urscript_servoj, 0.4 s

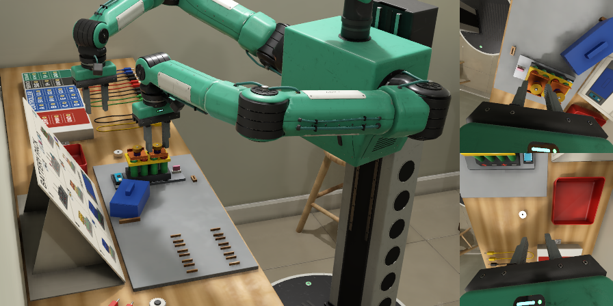R joints -45 115 42 101 107 -81 -55, 547 -455 992, -1 1 -100, 99 -14 -1, 36. L joints 96 -13 -92 74 -82 88 -8, 490 -232 957, -2 0 -100, 99 -10 -2, 36. Torso joints 577. Camera 1294 1138 1767, -53 -71 -46, -81 59 3
servoj([-0.7917, 2.0110, 0.7388, 1.7628, 1.8635, -1.4167, -0.9546]) # right
rq_move(171) # right
servoj([1.6840, -0.2301, -1.6141, 1.2984, -1.4307, 1.5323, -0.1476]) # left
rq_move(173) # left
set_torso([0.577])

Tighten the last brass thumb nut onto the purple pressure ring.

servoj([1.6913, -0.2293, -1.6215, 1.3002, -1.4224, 1.5196, 0.1139]) # left
